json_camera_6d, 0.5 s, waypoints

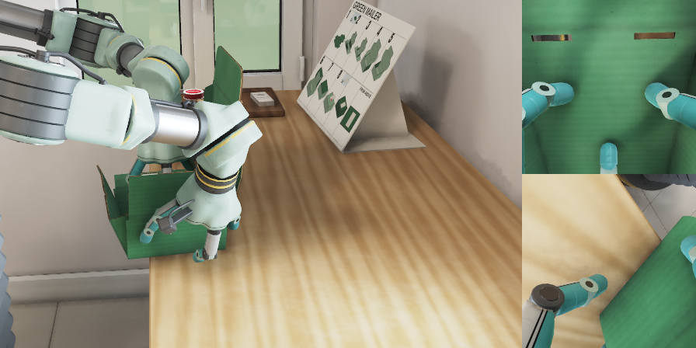R -98 114 1285, -22 71 67, -33 -70 63, 100, tips 0 -10 147, 70 38 148, -73 42 145. L -167 57 1471, 0 94 34, 74 -22 63, 74, tips 0 45 147, 39 -22 147, -39 -23 147. Base. Camera 1355, 0 -94 -34
{"right": {"position": [-0.098, 0.114, 1.285], "rotation": [-0.919, 0.081, -0.385, -0.328, -0.701, 0.634], "gripper": 0.100, "thumb": [0.000, -0.010, 0.147], "index": [0.070, 0.038, 0.148], "middle": [-0.073, 0.042, 0.145]}, "left": {"position": [-0.167, 0.057, 1.471], "rotation": [-0.673, -0.252, 0.696, 0.740, -0.225, 0.634], "gripper": 0.074, "thumb": [0.000, 0.045, 0.147], "index": [0.039, -0.022, 0.147], "middle": [-0.039, -0.023, 0.147]}, "base": [0.000, 0.000, 0.000]}

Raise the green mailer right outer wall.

{"right": {"position": [-0.100, 0.116, 1.278], "rotation": [-0.968, 0.043, -0.248, -0.205, -0.709, 0.675], "gripper": 0.101, "thumb": [0.000, -0.010, 0.147], "index": [0.072, 0.041, 0.146], "middle": [-0.071, 0.042, 0.146]}, "left": {"position": [-0.167, 0.067, 1.476], "rotation": [-0.675, -0.255, 0.693, 0.738, -0.234, 0.633], "gripper": 0.076, "thumb": [0.000, 0.046, 0.147], "index": [0.038, -0.021, 0.148], "middle": [-0.042, -0.023, 0.148]}, "base": [0.000, 0.000, 0.000]}
